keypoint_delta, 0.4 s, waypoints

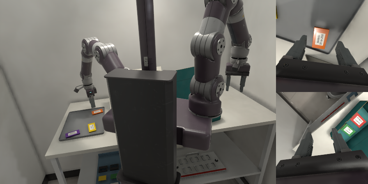R 439 379 800, -1 100 -1, -93 -1 38, 50. L -383 575 1145, 1 100 -1, -37 1 93, 75. Base. Camera 659, -4 41 91, 100 9 0

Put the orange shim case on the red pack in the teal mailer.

R500500500 L525568505500499493497499507 B500500500
